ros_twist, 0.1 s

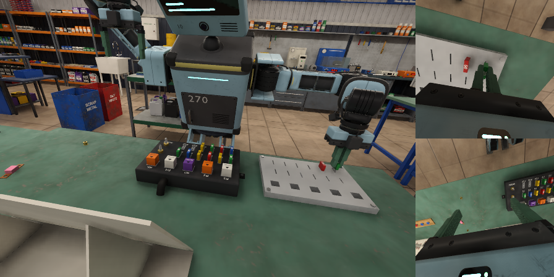R 350 -253 335, 0 0 -100, 0 100 0, 110. L 384 484 47, 0 0 -100, 0 100 0, 8. Base. Camera 969 126 371, -89 -12 -44, -17 98 6

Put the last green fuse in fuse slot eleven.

right_twist: {linear: {x: 0.000, y: 0.000, z: 0.000}, angular: {x: 0.00, y: 0.00, z: 0.00}}
right_gripper: {position: 0.110}
left_twist: {linear: {x: -0.006, y: -0.019, z: 0.137}, angular: {x: 0.00, y: 0.00, z: 0.00}}
left_gripper: {position: 0.000}
cmd_vel: {linear: {x: 0.000, y: 0.000}, angular: {z: 0.00}}
